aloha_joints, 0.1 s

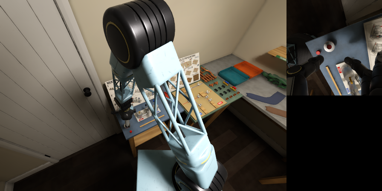R joints -46 32 -5 130 0 15 37, 441 326 97, 7 0 -100, 99 9 7, 58, tips 0 -42 176, 30 120 161, 0 40 178, -30 123 158. Torso joints 580. Base. Camera 16 205 906, 64 1 -77, 1 -100 0
[-0.807, 0.566, -0.087, 2.265, 0.005, 0.259, 0.641, 0.38, 0.000, -0.042, 0.176, 0.030, 0.120, 0.161, 0.000, 0.040, 0.178, -0.030, 0.123, 0.158, 0.580, 0.000, 0.000, 0.000]

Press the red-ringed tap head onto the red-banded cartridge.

[-0.855, 0.614, -0.086, 2.264, 0.021, 0.214, 0.675, 0.38, 0.000, -0.042, 0.176, 0.030, 0.126, 0.156, 0.000, 0.040, 0.178, -0.030, 0.125, 0.158, 0.580, 0.000, 0.000, 0.000]
